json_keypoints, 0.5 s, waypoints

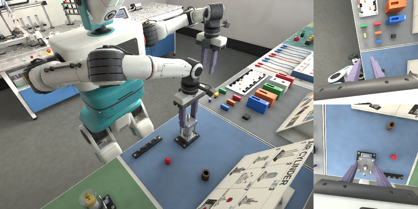R 380 137 119, 0 0 -100, -8 -100 0, 57. L 301 387 235, 0 0 -100, 100 -8 0, 37. Base. Camera 696 -318 684, -57 51 -65, 71 70 -7
{"right": {"points": [380.0, 137.0, 238.7, 383.2, 175.7, 118.7, 376.8, 98.5, 118.7]}, "left": {"points": [301.3, 387.0, 354.6, 329.7, 384.7, 234.6, 273.3, 389.2, 234.5]}, "base": [0.0, 0.0, 0.000]}

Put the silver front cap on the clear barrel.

{"right": {"points": [380.0, 137.6, 238.7, 383.2, 183.3, 118.6, 376.7, 91.0, 118.9]}, "left": {"points": [301.6, 386.3, 354.4, 320.9, 384.5, 234.4, 282.3, 387.6, 234.4]}, "base": [-0.1, -0.1, 0.000]}
